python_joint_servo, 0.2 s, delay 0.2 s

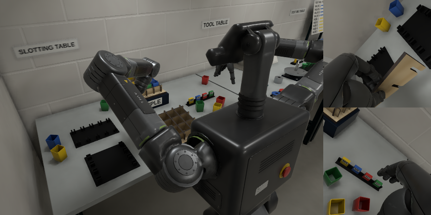R joints 7 112 14 120 95 -61 38, 425 -365 204, 0 0 -100, 100 0 0, 96, tips 15 -12 123, 21 106 124, 4 106 125, -13 107 122, -28 104 102. L joints 127 12 -123 85 111 -108 144, 474 149 136, -16 4 -99, 0 -100 -4, 0, tips 15 -40 124, 23 -56 125, 6 -55 125, -10 -43 56, -22 -42 51. Torso joints 229. Base. Camera -223 430 634, 72 -45 -53, -54 -84 -1
right.servo_j([0.129, 1.953, 0.239, 2.087, 1.658, -1.066, 0.657])
right.gripper.move(0.096)
right.move_thumb(0.015, -0.012, 0.123)
right.move_index(0.021, 0.106, 0.124)
right.move_middle(0.004, 0.106, 0.125)
right.move_ring(-0.013, 0.107, 0.122)
right.move_little(-0.028, 0.104, 0.102)
left.servo_j([2.223, 0.211, -2.147, 1.482, 1.939, -1.893, 2.520])
left.gripper.move(0.000)
left.move_thumb(0.015, -0.040, 0.124)
left.move_index(0.023, -0.056, 0.125)
left.move_middle(0.006, -0.055, 0.125)
left.move_ring(-0.010, -0.043, 0.056)
left.move_little(-0.022, -0.042, 0.051)
torso.move(0.229)
base.move(0.000, 0.000, 0.000)

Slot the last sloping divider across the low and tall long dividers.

right.servo_j([0.130, 1.953, 0.239, 2.088, 1.658, -1.066, 0.658])
left.servo_j([2.274, 0.027, -2.108, 1.512, 2.130, -1.882, 2.694])
left.move_thumb(0.018, -0.061, 0.114)
left.move_index(0.021, -0.044, 0.120)
left.move_middle(0.005, -0.043, 0.119)
left.move_ring(-0.011, -0.043, 0.055)
left.move_little(-0.021, -0.041, 0.051)
